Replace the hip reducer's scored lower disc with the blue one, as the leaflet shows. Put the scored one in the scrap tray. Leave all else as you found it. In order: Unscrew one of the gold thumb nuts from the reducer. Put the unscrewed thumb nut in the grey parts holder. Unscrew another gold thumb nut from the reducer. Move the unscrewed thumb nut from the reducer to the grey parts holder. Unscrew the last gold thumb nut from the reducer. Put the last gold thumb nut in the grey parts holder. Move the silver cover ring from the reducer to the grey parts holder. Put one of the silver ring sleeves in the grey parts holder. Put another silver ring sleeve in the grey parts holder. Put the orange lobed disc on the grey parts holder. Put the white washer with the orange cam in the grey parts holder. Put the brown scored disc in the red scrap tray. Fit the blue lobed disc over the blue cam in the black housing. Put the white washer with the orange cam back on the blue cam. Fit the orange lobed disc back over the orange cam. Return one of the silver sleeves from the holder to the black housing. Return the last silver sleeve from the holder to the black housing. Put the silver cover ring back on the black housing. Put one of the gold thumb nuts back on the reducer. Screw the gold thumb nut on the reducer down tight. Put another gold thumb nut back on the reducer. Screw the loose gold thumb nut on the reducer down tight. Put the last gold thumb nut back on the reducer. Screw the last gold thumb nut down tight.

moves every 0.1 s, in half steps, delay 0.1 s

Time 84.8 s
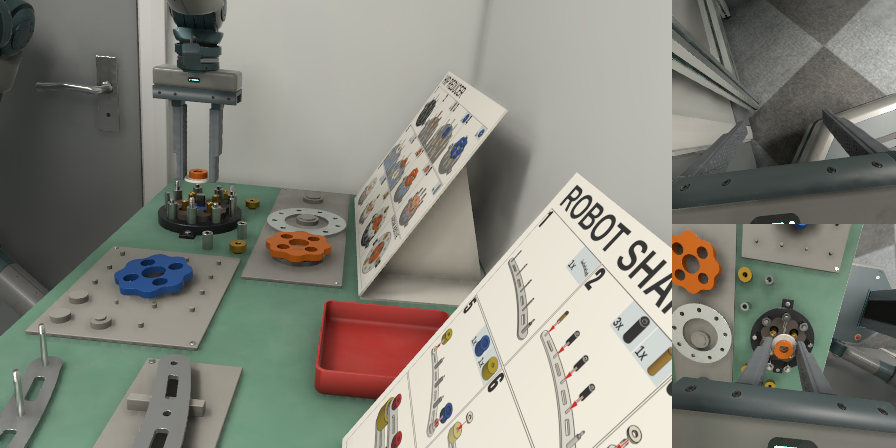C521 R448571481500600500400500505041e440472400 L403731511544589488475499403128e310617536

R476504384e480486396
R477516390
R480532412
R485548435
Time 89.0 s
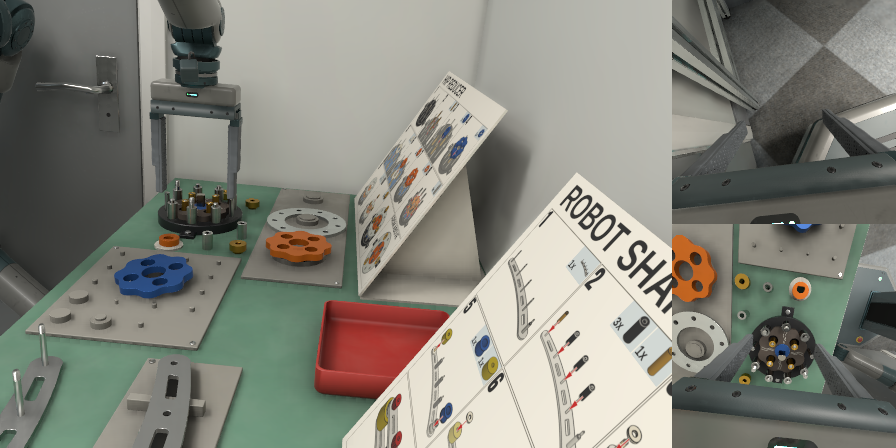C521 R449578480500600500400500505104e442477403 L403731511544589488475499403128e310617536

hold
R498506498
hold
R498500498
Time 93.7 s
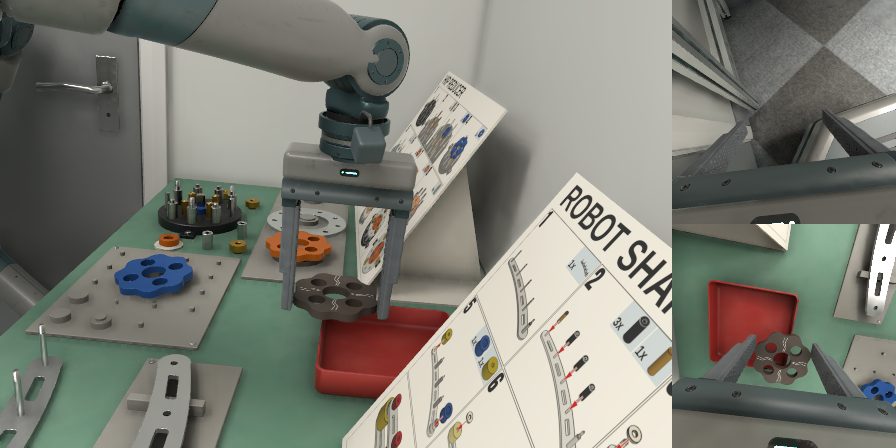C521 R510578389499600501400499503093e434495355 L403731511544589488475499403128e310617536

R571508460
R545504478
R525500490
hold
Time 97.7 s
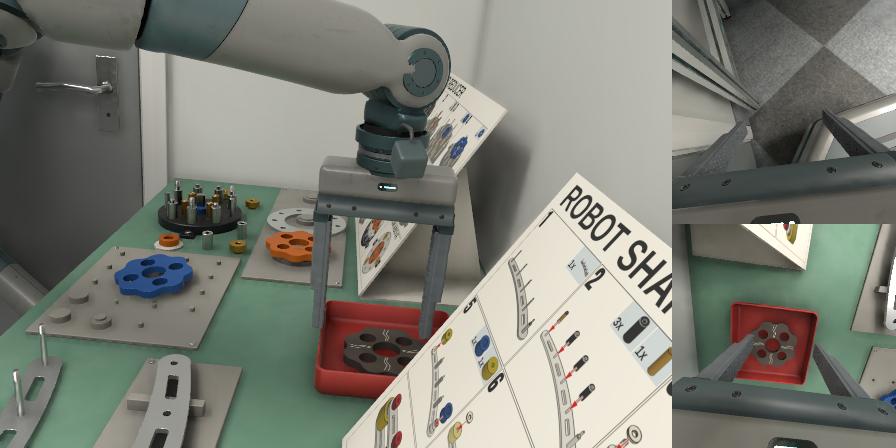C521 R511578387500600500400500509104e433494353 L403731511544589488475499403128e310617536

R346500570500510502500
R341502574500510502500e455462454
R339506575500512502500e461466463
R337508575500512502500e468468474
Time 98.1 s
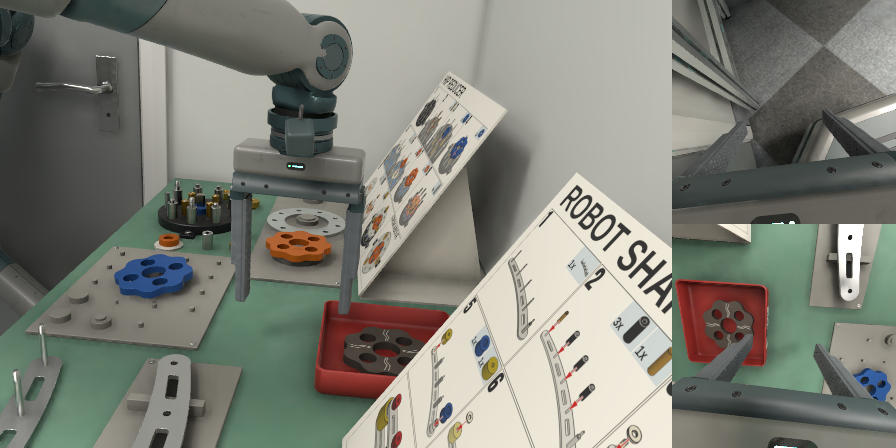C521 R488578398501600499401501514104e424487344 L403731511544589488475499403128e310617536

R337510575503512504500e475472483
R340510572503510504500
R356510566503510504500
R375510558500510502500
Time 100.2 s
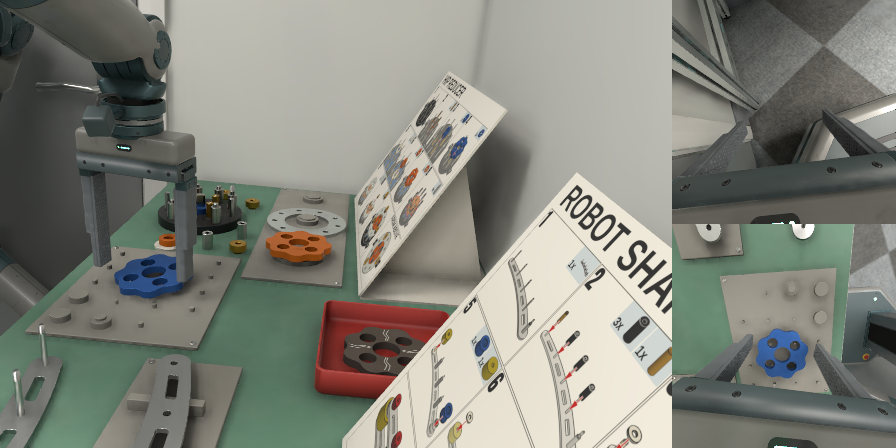C521 R446582417505600505403503526104e418482338 L403731511544589488475499403128e310617536

R501520504
R501530506
R503530504
R500522502
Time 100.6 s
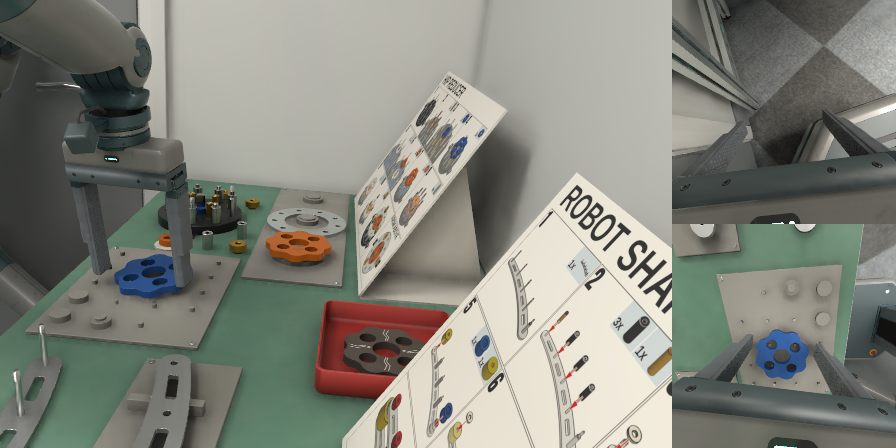C521 R446586417508599508403505526104e418486337 L403731511544589488475499403128e310617536

R498512502
hold
hold
hold
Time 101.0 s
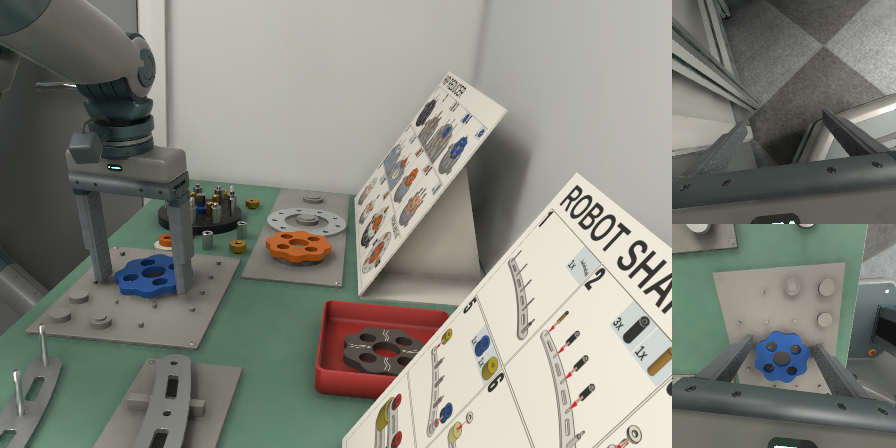C521 R446587417506599509403504525103e419486337 L403731511544589488475499403128e310617536

R500502500499500496493
R500498500
hold
R500498500
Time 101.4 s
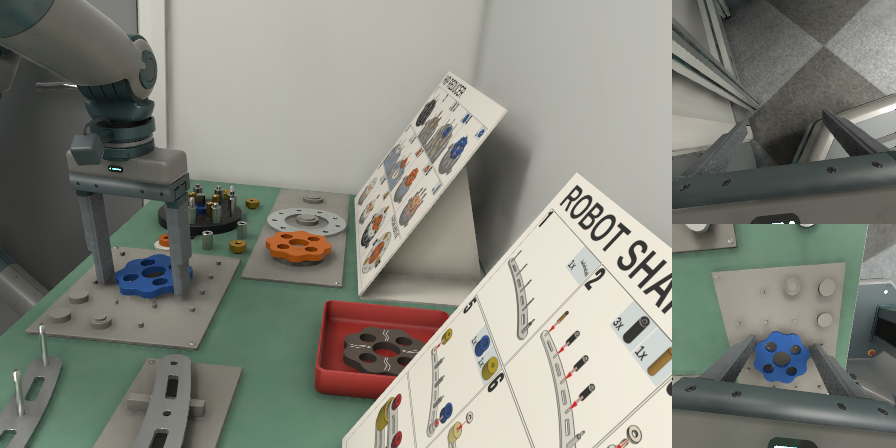C521 R446587417507599509403504525096e419486337 L403731511544589488475499403128e310617536

R500500500
R498504502e503496506
R498504502
hold
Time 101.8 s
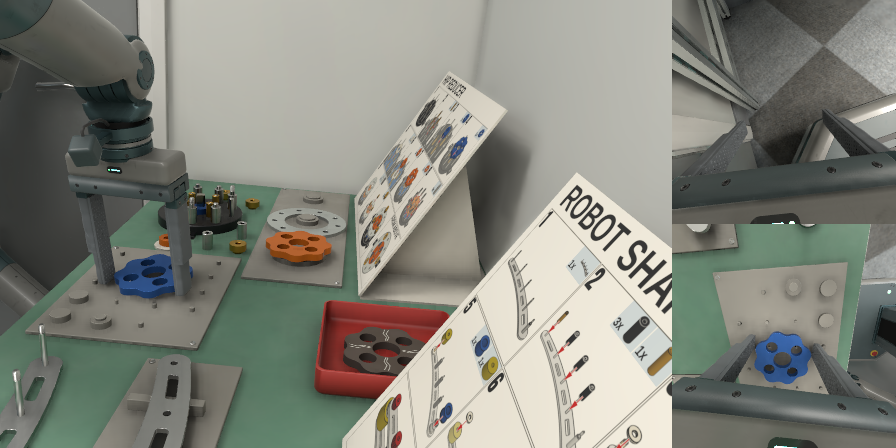C521 R446588417508599508403505525096e419486338 L403731511544589488475499403128e310617536

hold
hold
R498498500500500500460
R498498500500500500460
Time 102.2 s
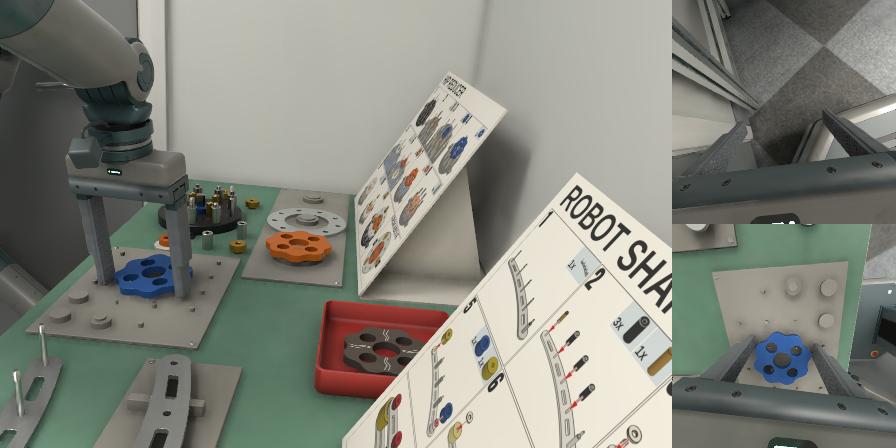C521 R446588417508599508403505525095e419486338 L403731511544589488475499403128e310618536

R500498500500502498490
R498498500500500498490
R498496502500500500490
R498490502500500500500
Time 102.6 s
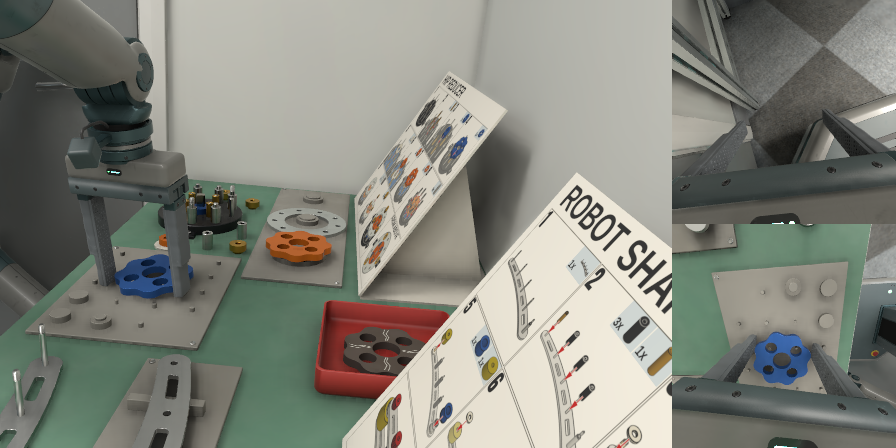C521 R446588417508599508403506525093e419486338 L403731511544589488475499403128e310618536

R500482502
R498472502
R498466500498500500500
R496462499495500505500
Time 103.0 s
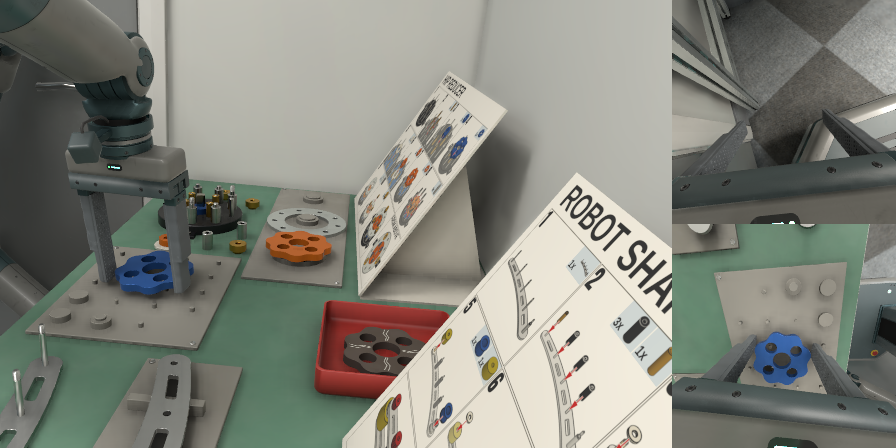C521 R446585417508599508403506526093e418484338 L403731511544589488475499403128e310618536

R496462501491500509500
R495462511487498512500
R496464527486496512500
R498464557489494510500e541462575
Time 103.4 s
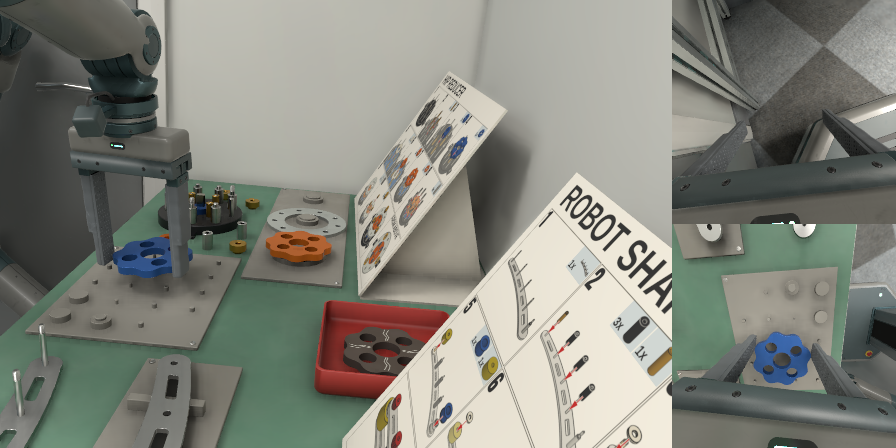C521 R446580418503600504403502525093e420480342 L403731511544589488475499403128e310618536

R502466585495492505500e547462588
R504470615498490502500
R505474639500488500500
R505482655500486500500
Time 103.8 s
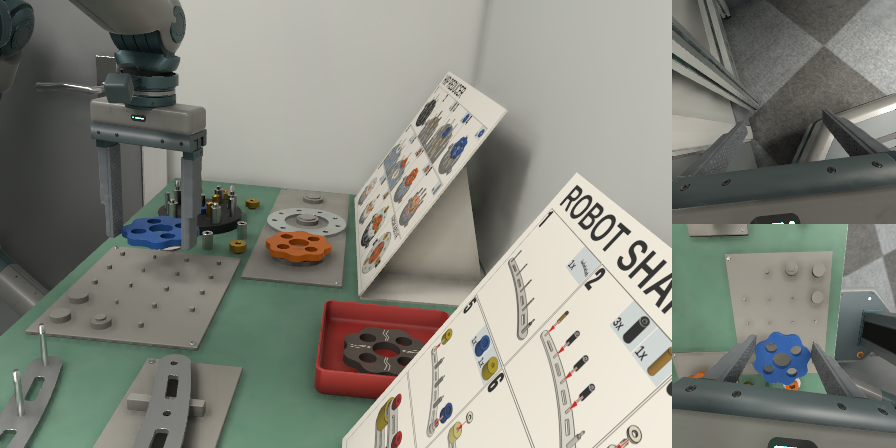C521 R446574431500600500402500520093e428474359 L403731511544589488475499403128e310617536

R506486661502486500500e559490647
R506492663502486500500
R506496661502488498500
R504500645502488498500
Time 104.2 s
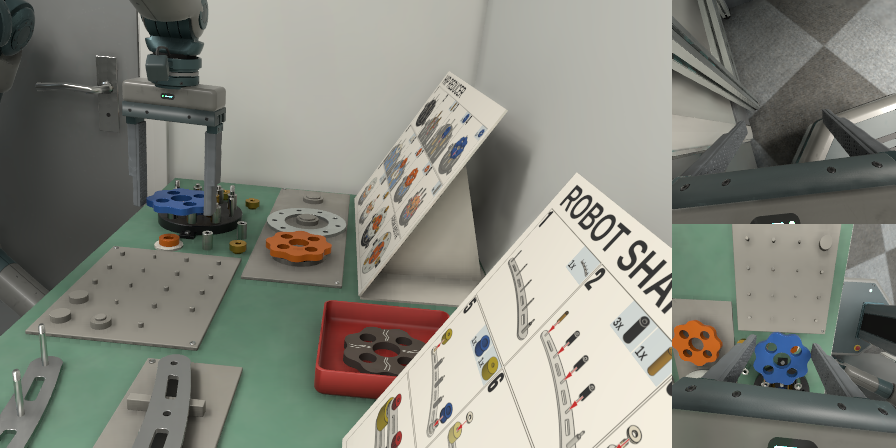C521 R448573457499600499401499513093e438473383 L403731511544589488475499403128e310617536

R503500625502488498500
R503500593
R501502564502492500500
R499500536
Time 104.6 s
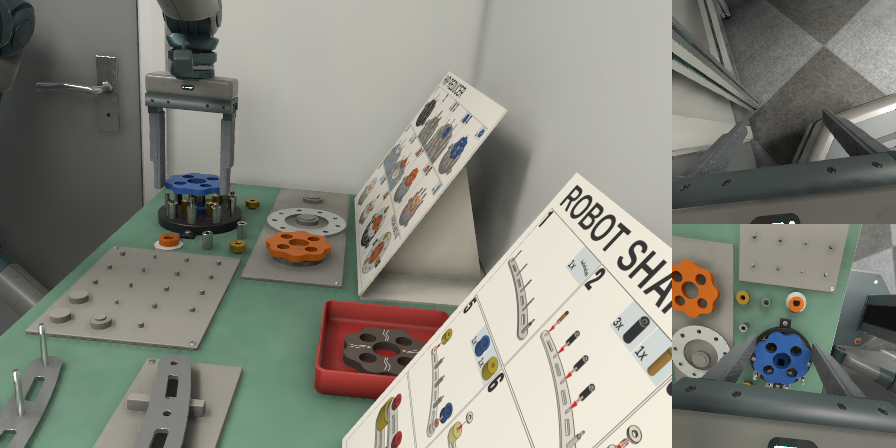C521 R449573477500600499400500507093e441475400 L403731511544589488475499403128e310617536

hold
R499498504
R498498500502500500500
hold
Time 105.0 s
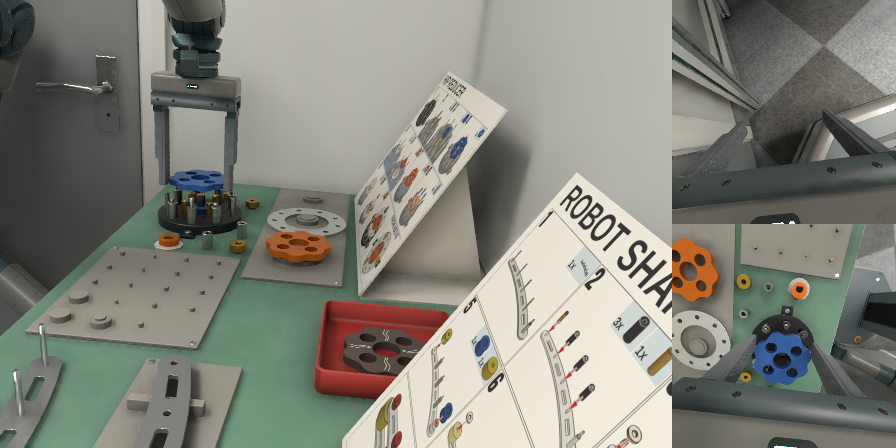C521 R449573480500600500400500505093e442476401 L403731511544589488475499403128e310617536

hold
R500504498
R500514498e501502504
R500526498e505512505
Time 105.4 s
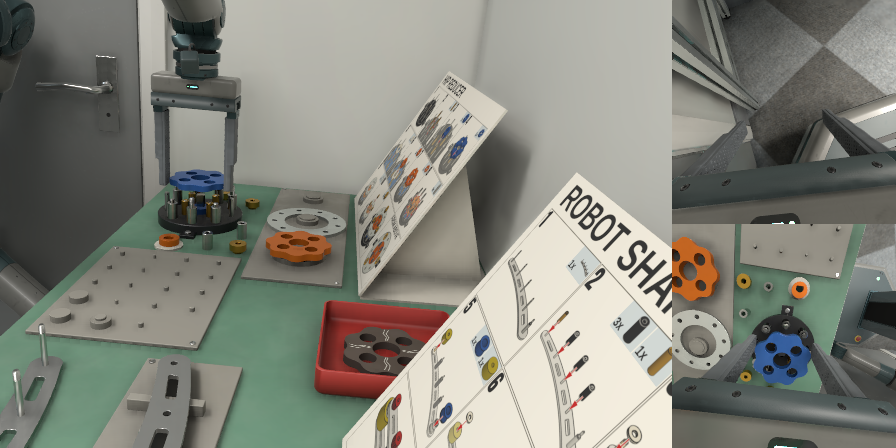C521 R449574480500600500400500505093e442476401 L403731511544589488475499403128e310617536

R498534498e507518509
R498530498
R498522498
hold
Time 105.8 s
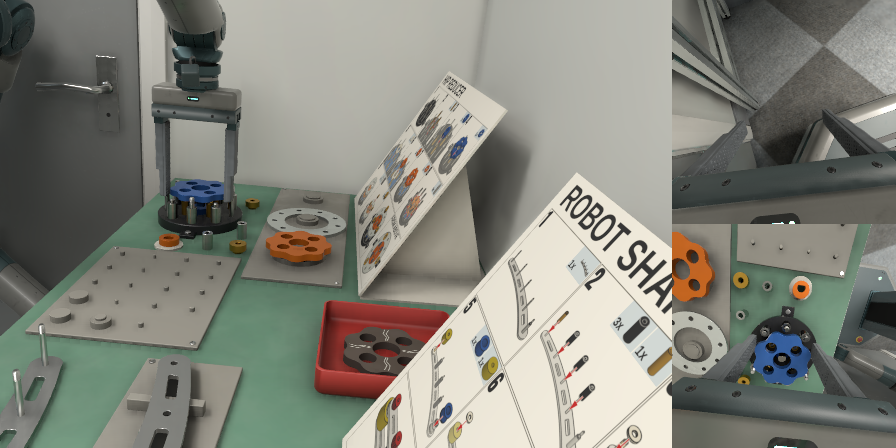C521 R449579480500600500400500505093e443479402 L403731511544589488475499403128e310617536

hold
R498502498
hold
hold
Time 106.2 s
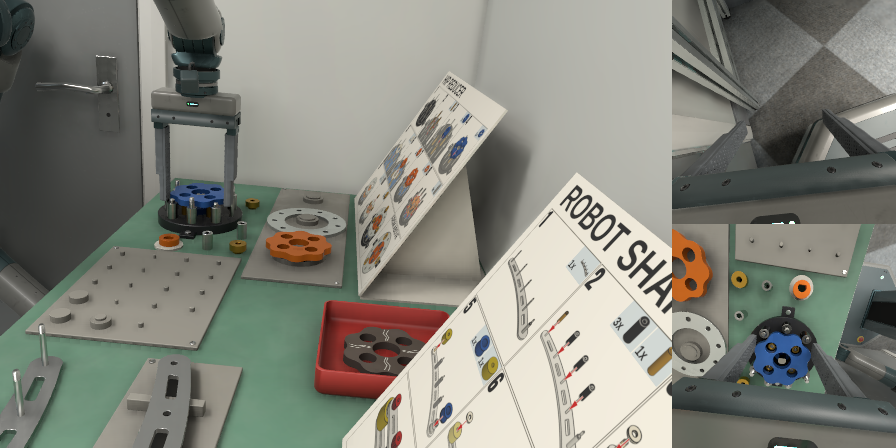C521 R449580480500600501400500505093e443479402 L403731511544589488475499403128e310617536

R498498498
hold
R496498499
hold
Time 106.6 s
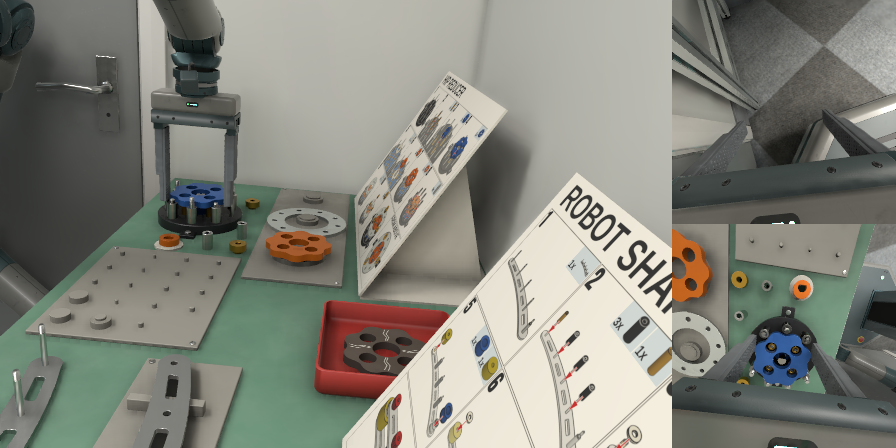C521 R449580480500600500400500505093e443479402 L403731511544589488475499403128e310617536

R497500496
hold
R500498498
R500498500
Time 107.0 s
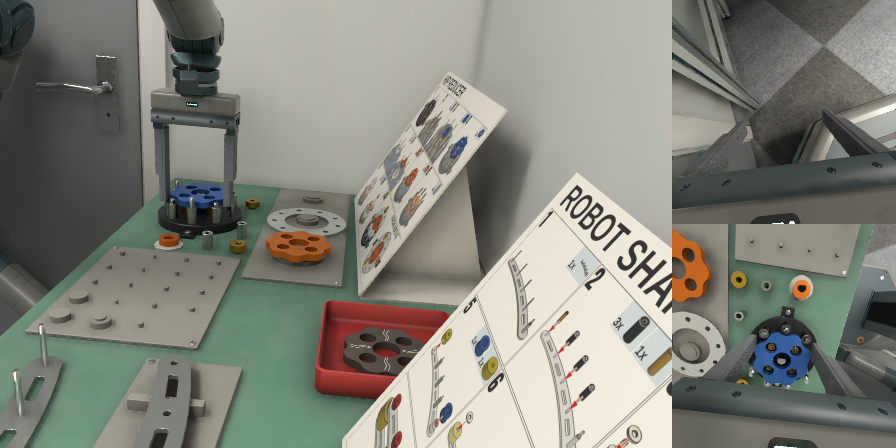C521 R449580480500600501400500505093e443479402 L403731511544589488475499403128e310617536

R498498500
hold
R496500501
hold
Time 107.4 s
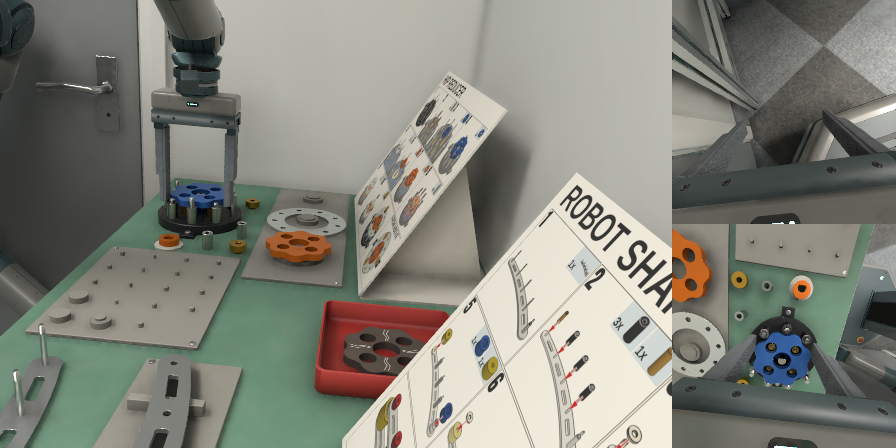C521 R449580480500600500400500505093e443479402 L403731511544589488475499403128e310617536

hold
R498500498
hold
hold
R498512498
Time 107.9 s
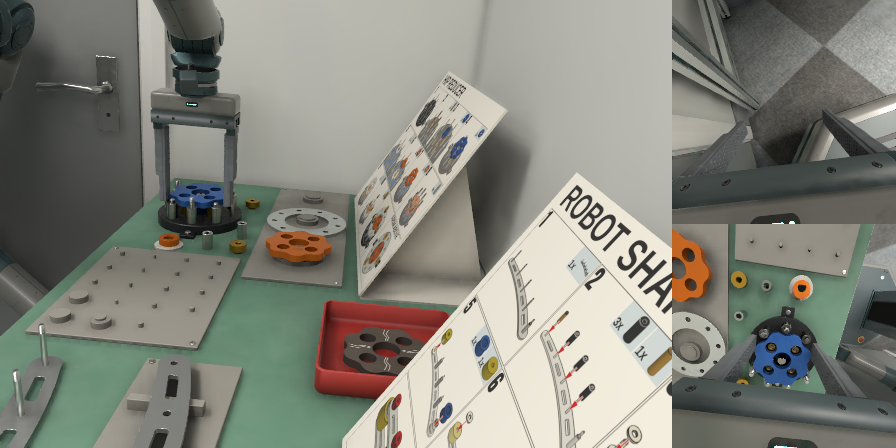C521 R449580480500600500400500505093e443479402 L403731511544589488475499403128e310617536

R498520498
R498524498
R498518498
R498508500
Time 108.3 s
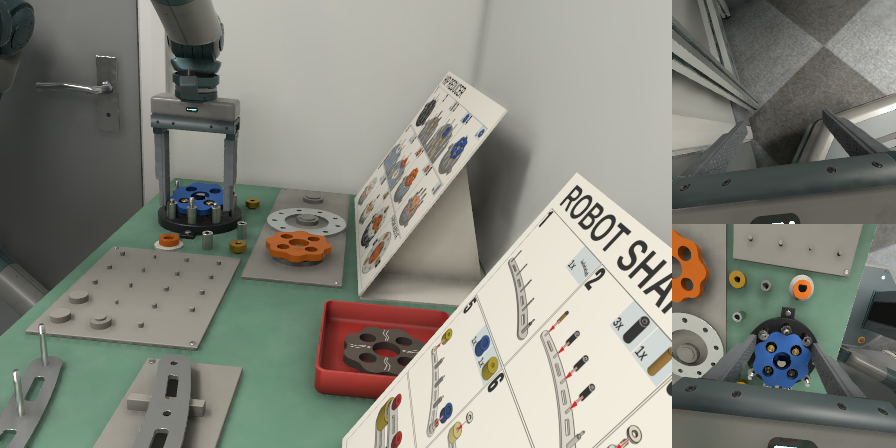C521 R449583480500600500400500505093e444481403 L403731511544589488475499403128e310617536

hold
hold
hold
hold
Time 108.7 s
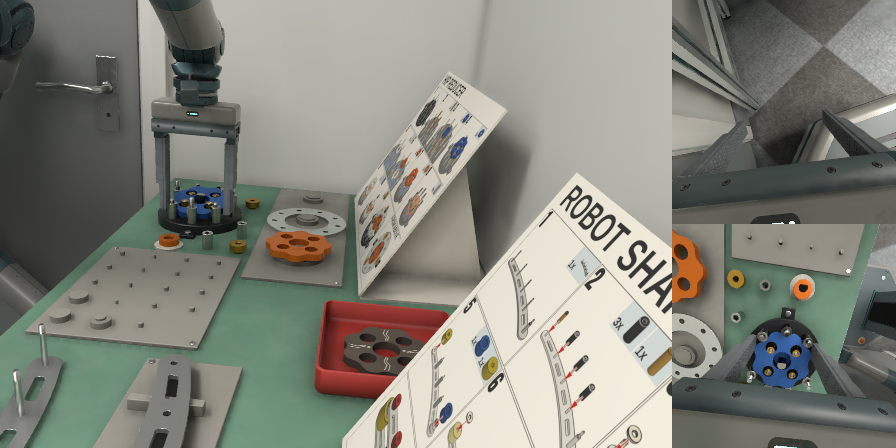C521 R449583480500600500400500505093e444481403 L403731511544589488475499403128e310617536

R498498500
R496498501
hold
R496500499
R498500498
hold
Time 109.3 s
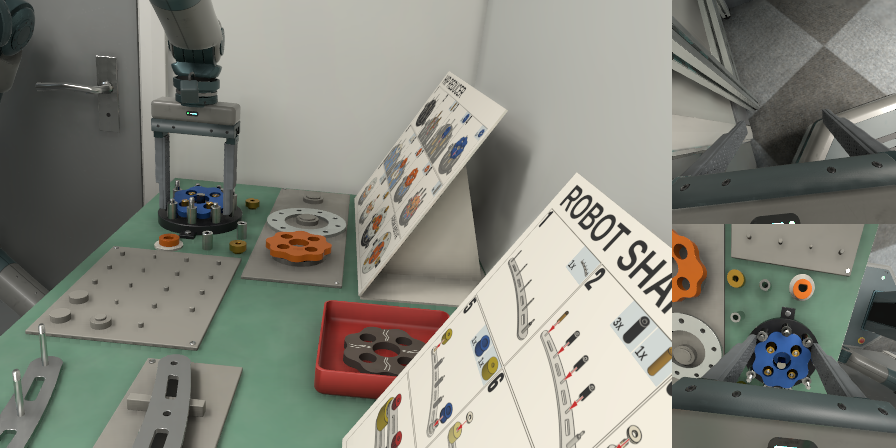C521 R449583480500600500400500505093e444481403 L403731511544589488475499403128e310617536

R500500500
hold
hold
R498500500
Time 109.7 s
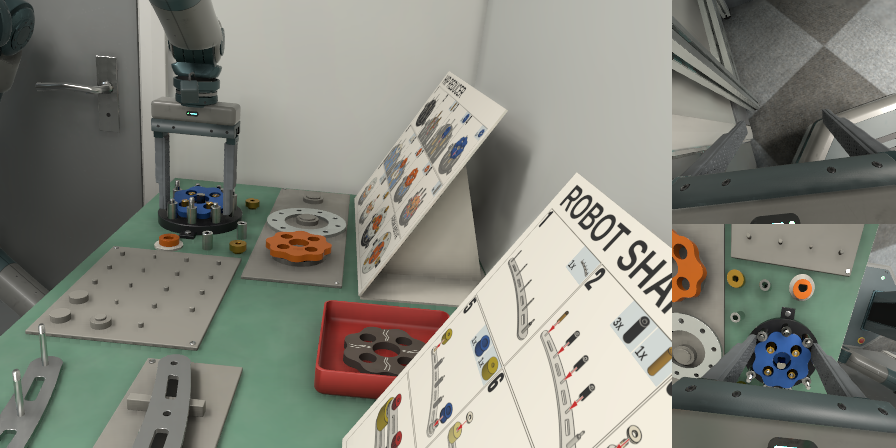C521 R449583480500600500400500505093e444481403 L403731511544589488475499403128e310617536

hold
hold
R498502500
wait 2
R498500500
R498498500
R500498498
hold
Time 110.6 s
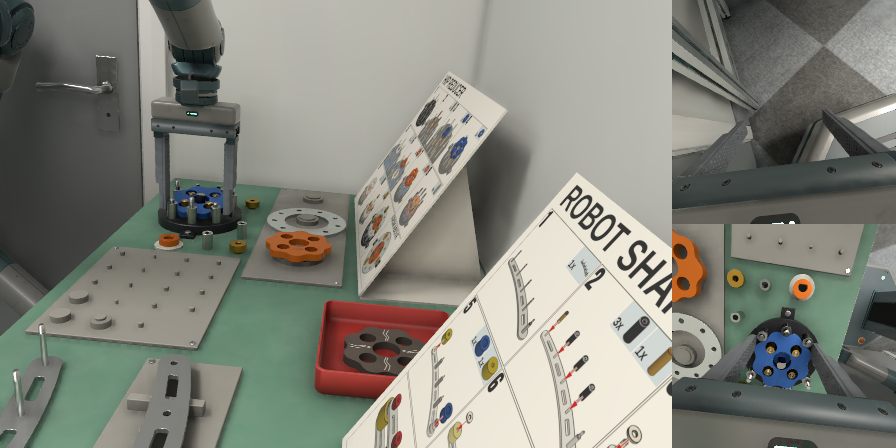C521 R449583480500600500400500505093e444481403 L403731511544589488475499403128e310617536

R500500498
R500500500
R498500500
hold
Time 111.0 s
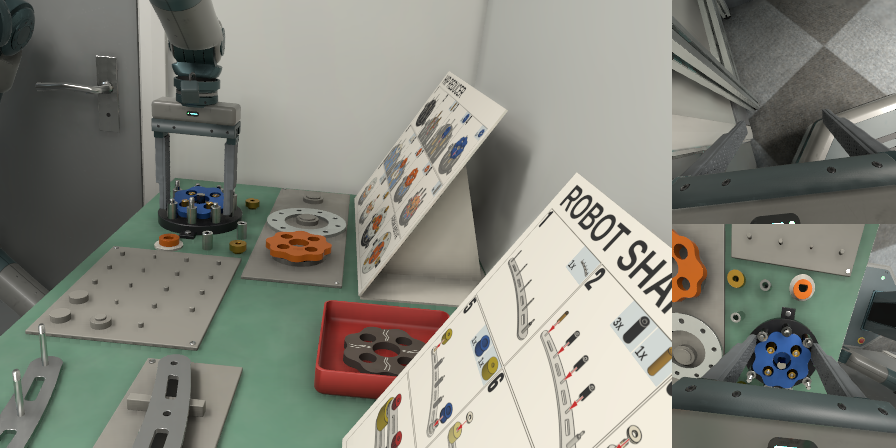C521 R449583480500600500400500505093e444481403 L403731511544589488475499403128e310617536

hold
R496500501
hold
R496500499
R498500498
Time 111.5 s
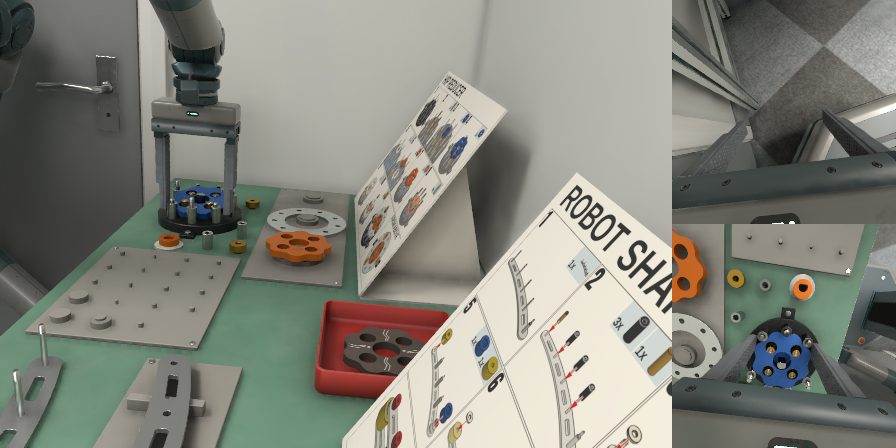C521 R449583480500600500400500505093e444481403 L403731511544589488475499403128e310617536

R498502498
hold
hold
hold
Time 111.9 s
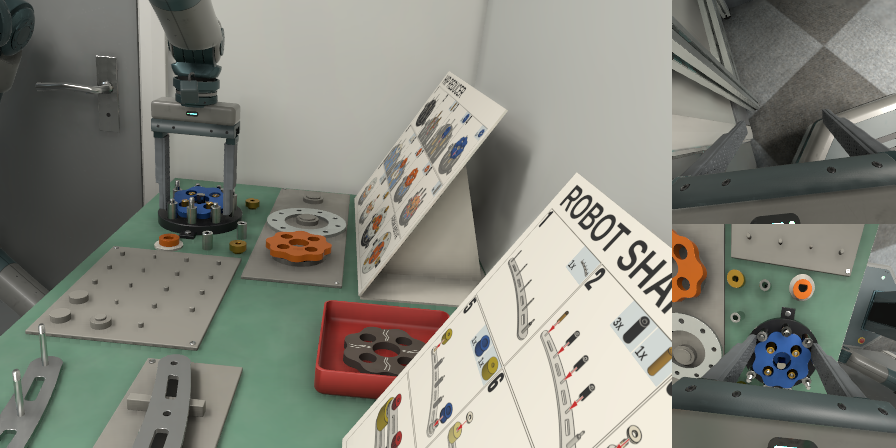C521 R449583480500600500400500505093e444481403 L403731511544589488475499403128e310617536

R498500500
R498498500
R500498498
hold
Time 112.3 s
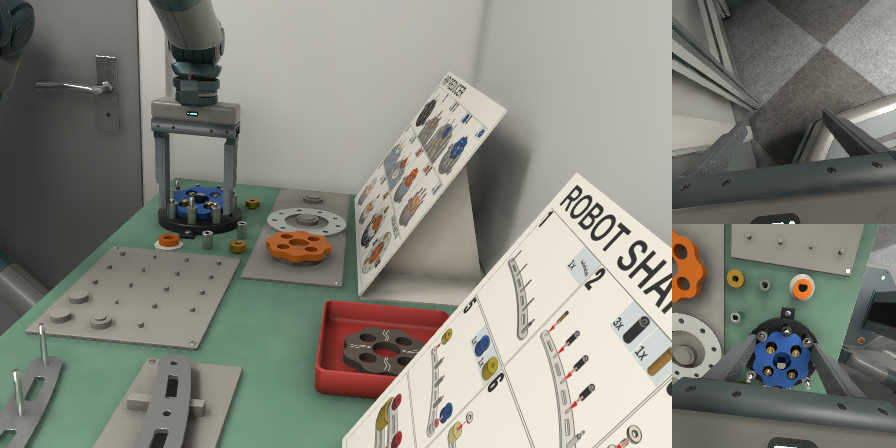C521 R449583480500600500400500505093e444481403 L403731511544589488475499403128e310617536

R500500498
R500500500
R498500502
hold
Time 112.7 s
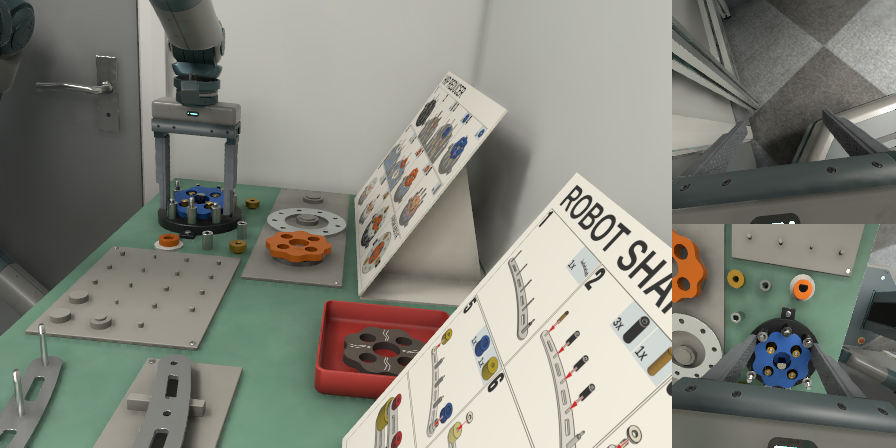C521 R449583480500600500400500505093e444481403 L403731511544589488475499403128e310617536

R496500501
hold
R496500499
hold
hold
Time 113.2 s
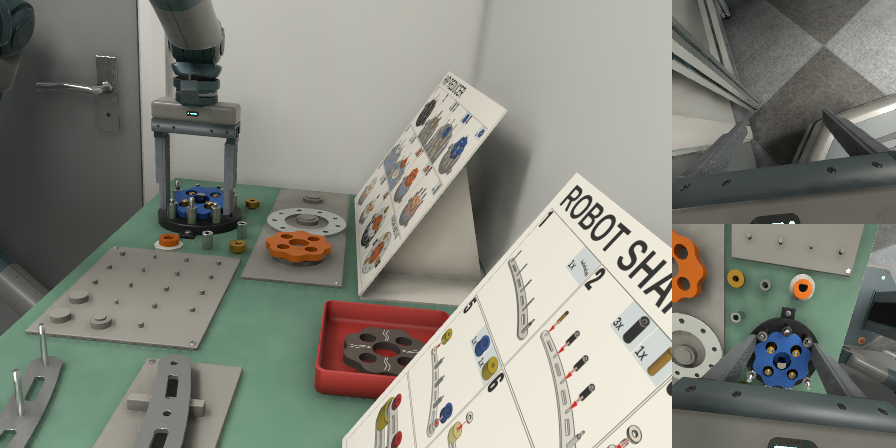C521 R449583480500600500400500505093e444481403 L403731511544589488475499403128e310617536

R498502500
hold
hold
R498500500
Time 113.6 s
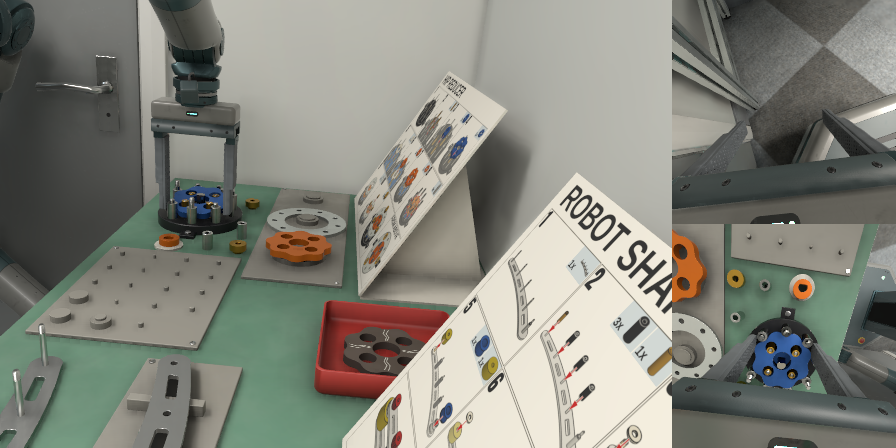C521 R449583480500600500400500505093e444481403 L403731511544589488475499403128e310617536

R500498500
hold
hold
hold
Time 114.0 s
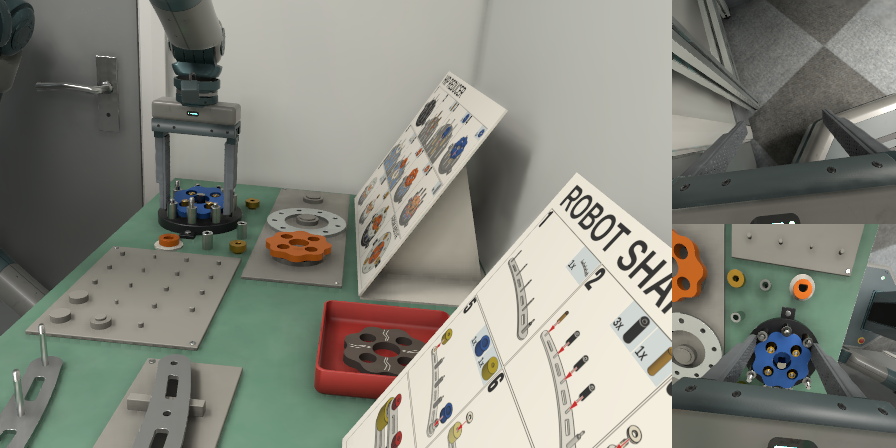C521 R449583480500600500400500505093e444481403 L403731511544589488475499403128e310617536

hold
R498500500
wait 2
R496500499
hold
R498500498
hold
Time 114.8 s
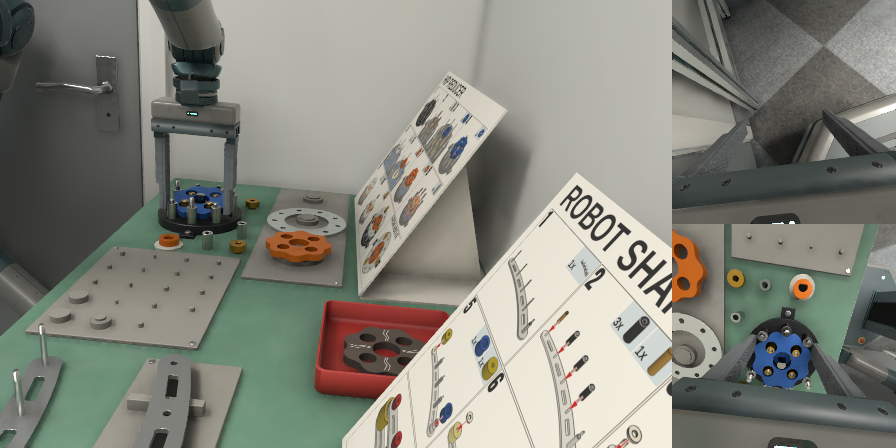C521 R449583480500600500400500505093e444481403 L403731511544589488475499403128e310617536

hold
R498502500
hold
hold
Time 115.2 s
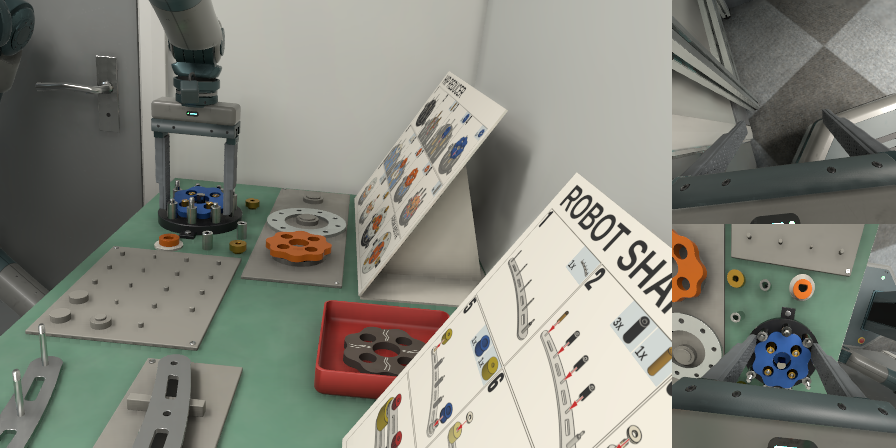C521 R449583480500600500400500505093e444481403 L403731511544589488475499403128e310617536

R498500500
R498498498
R500498498
hold
R500500498
R500500500
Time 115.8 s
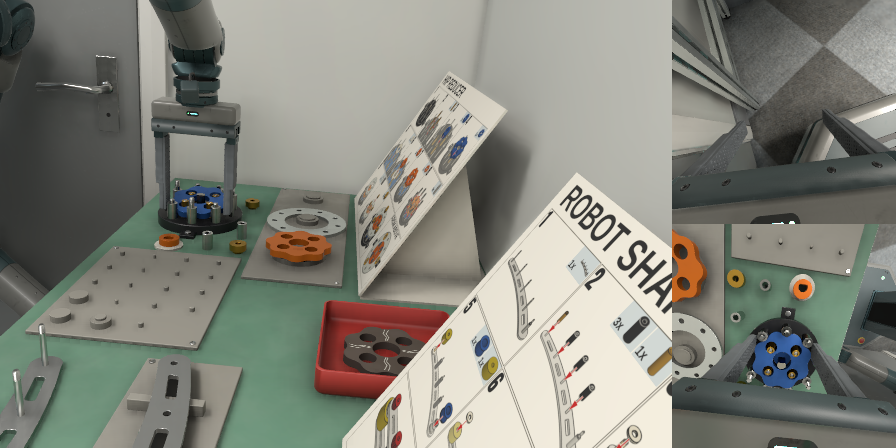C521 R449583480500600500400500505093e444482402 L403731511544589488475499403128e310617536

hold
R498500502
R496500501
hold
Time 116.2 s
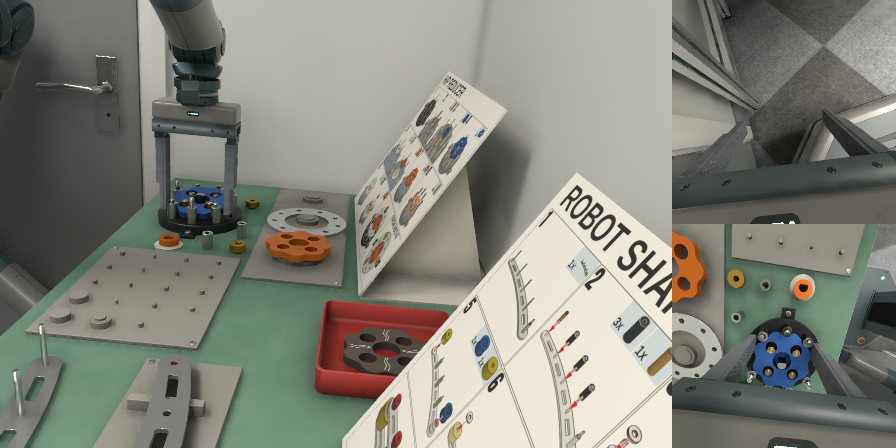C521 R449583480500600500400500505093e444482403 L403731511544589488475499403128e310617536

R496500499
hold
hold
R498502498
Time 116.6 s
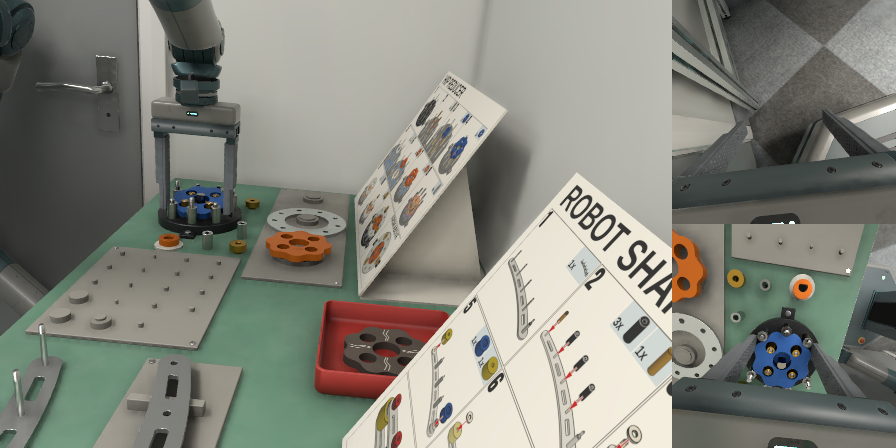C521 R449583480500600500400500505093e444481403 L403731511544589488475499403128e310617536

hold
hold
hold
R498500500
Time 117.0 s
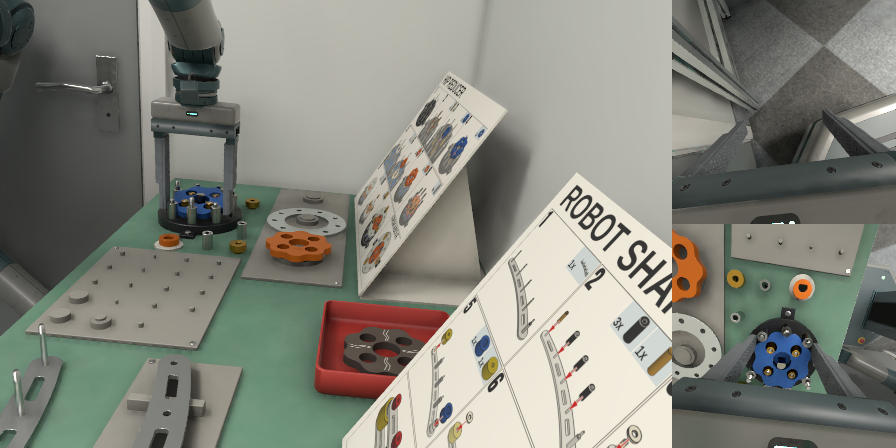C521 R449583480500600500400500505093e444481402 L403731511544589488475499403128e310617536

R498498500
R500498500
hold
hold
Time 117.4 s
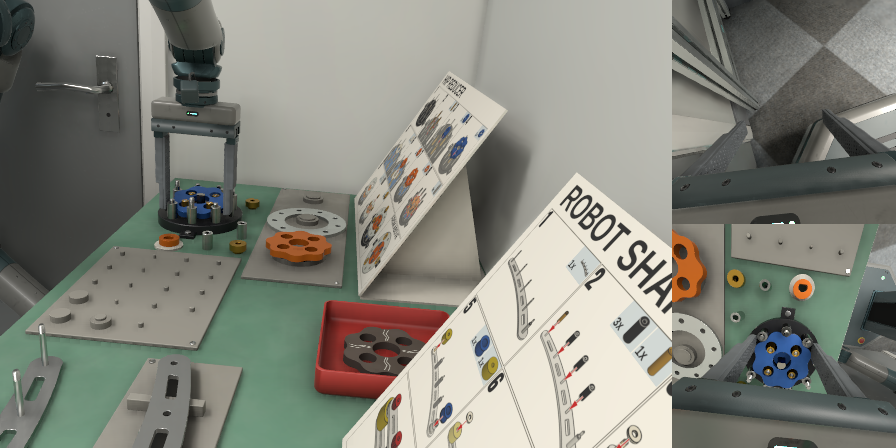C521 R449583480500600500400500505093e444482403 L403731511544589488475499403128e310617536

R500500500
R498500500
hold
R496500501
hold
R496500499
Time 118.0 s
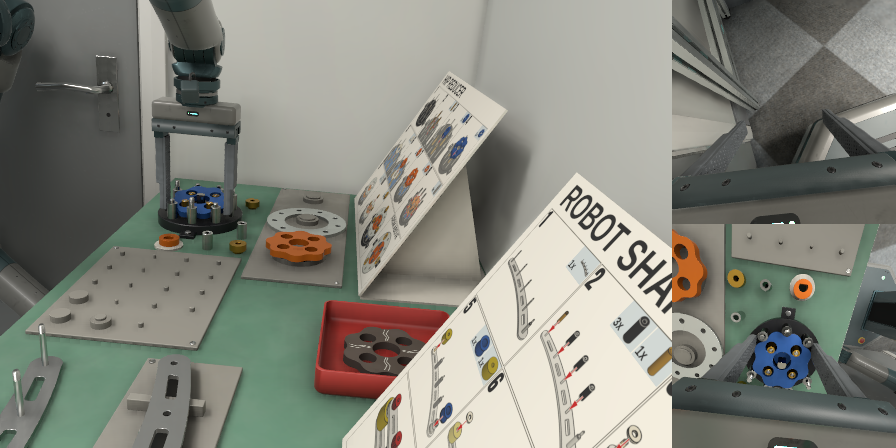C521 R449583480500600500400500505093e444481403 L403731511544589488475499403128e310617536

hold
R498500498
hold
hold
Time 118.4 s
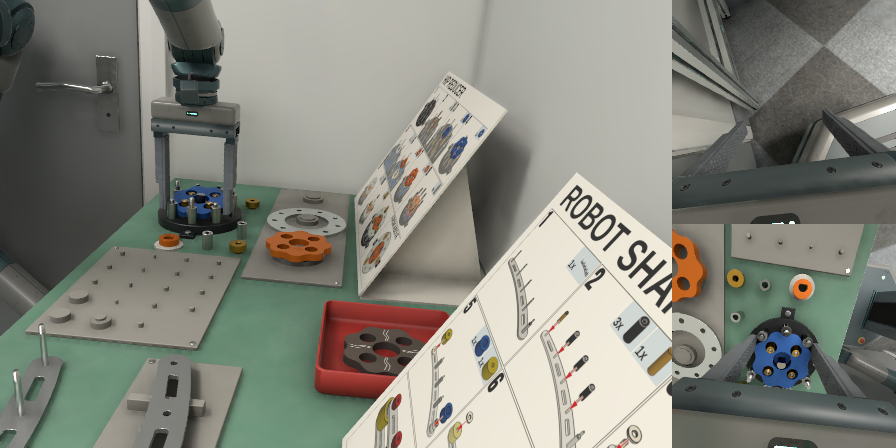C521 R449583480500600500400500505093e444481403 L403731511544589488475499403128e310617536

hold
R500498498
hold
hold
R500500500
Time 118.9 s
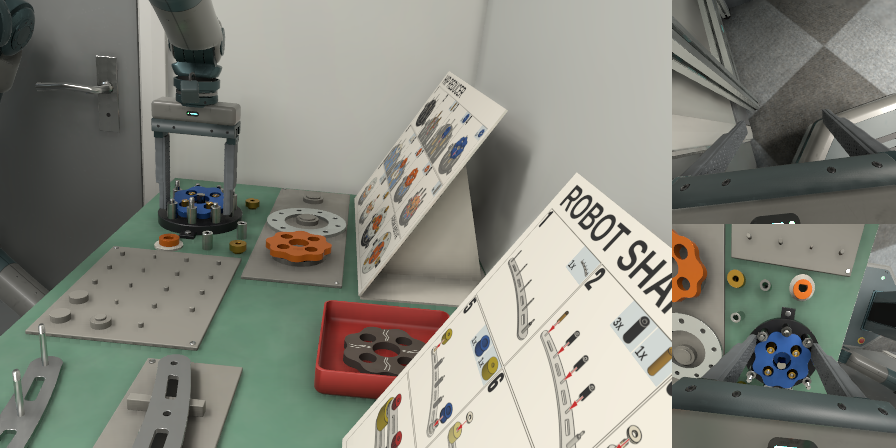C521 R449583480500600500400500505093e444482402 L403731511544589488475499403128e310617536

hold
R498500502
hold
R496500503
R494500501
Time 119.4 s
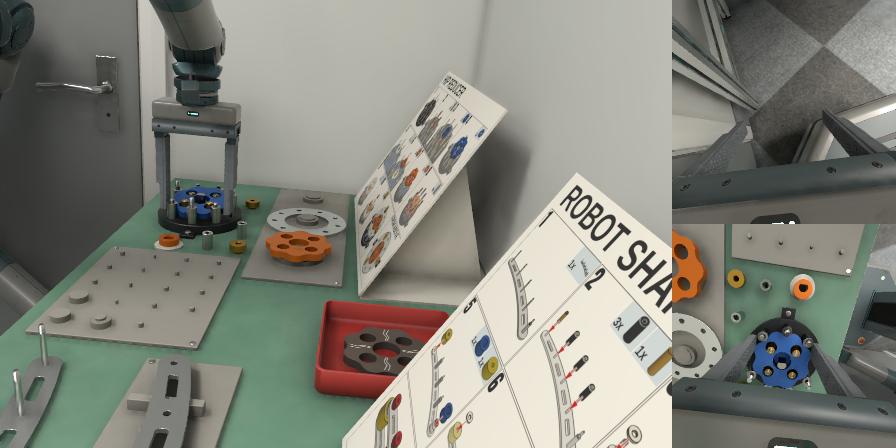C521 R449583480500600500400500505093e444482403 L403731511544589488475499403128e310617536

R496500499
R495500497
R497500496
R498502498e499498504
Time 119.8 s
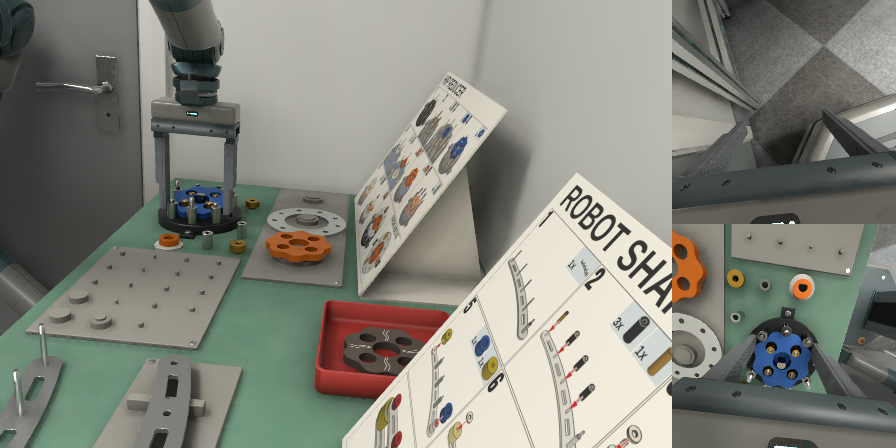C521 R449583480500600500400500505093e444482402 L403731511544589488475499403128e310617536

R500502500
hold
hold
hold
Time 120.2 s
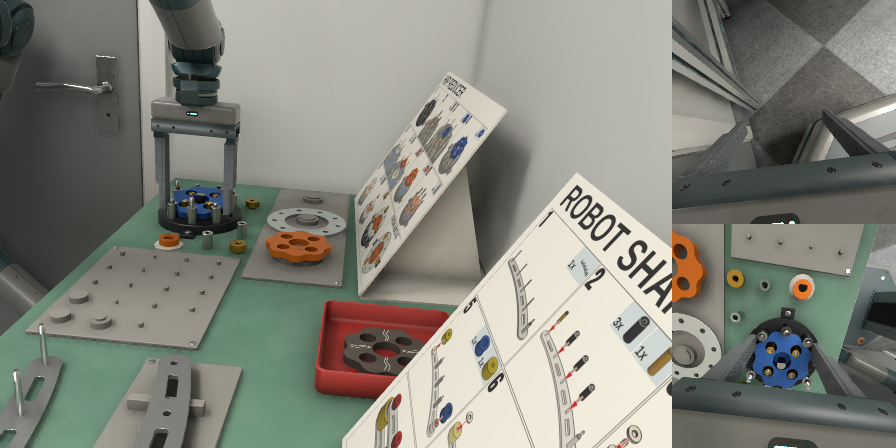C521 R449583480500600500400500505093e443481403 L403731511544589488475499403128e310618536

R500500500
R500498500
hold
hold
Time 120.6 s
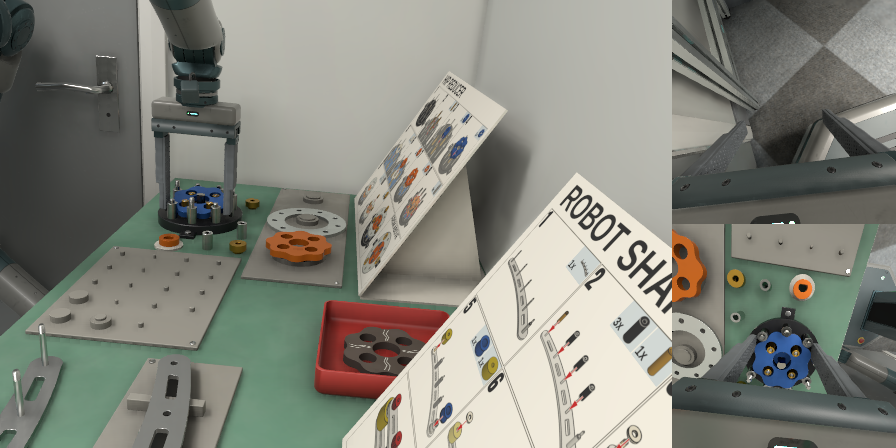C521 R449583480500600500400500505093e443481403 L403731511544589488475499403128e310618536

hold
R498500500
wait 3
R496500499
hold
R498500498
